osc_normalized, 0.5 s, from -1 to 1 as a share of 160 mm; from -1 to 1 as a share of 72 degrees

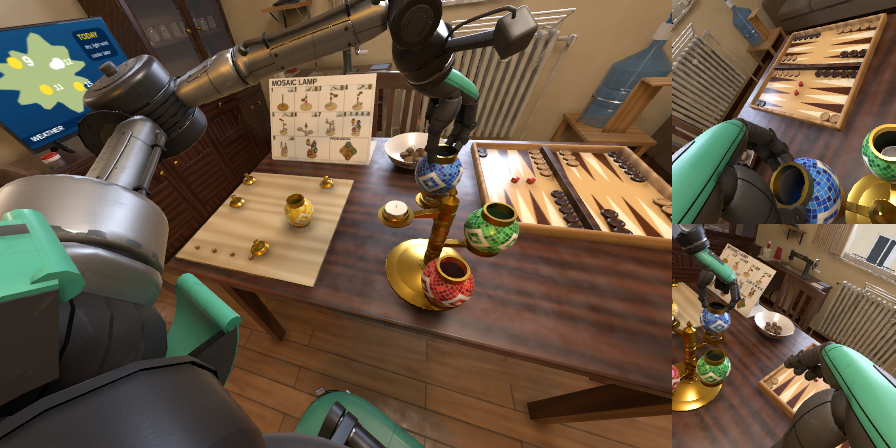R 512 -228 347, -10 37 -92, 73 66 19, 96, tips 15 -12 123, 21 106 124, 4 106 125, -13 107 122, -28 104 102. L 551 124 261, -2 -2 -100, -95 32 1, 41, tips 15 -16 124, 24 -72 125, 5 -72 125, -10 -42 56, -22 -42 51. Base. Head 35 37. Camera 154 51 475, 52 46 -72, 57 -81 -11

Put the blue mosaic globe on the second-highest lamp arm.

[0.000, 0.000, 0.000, 0.000, 0.000, 0.000, -1.00, 0.000, 0.000, 0.000, 0.000, 0.000, 0.000, 0.000, 0.000, 0.000, 0.000, 0.000, 0.000, 0.000, 0.000, 0.000, 0.006, 0.005, -0.050, 0.000, 0.000, 0.000, 0.46, 0.000, 0.000, 0.000, 0.000, 0.000, 0.000, 0.000, 0.000, 0.000, 0.000, 0.000, 0.000, 0.000, 0.000, 0.000, 0.000, 0.000, 0.000, 0.000, 0.000]
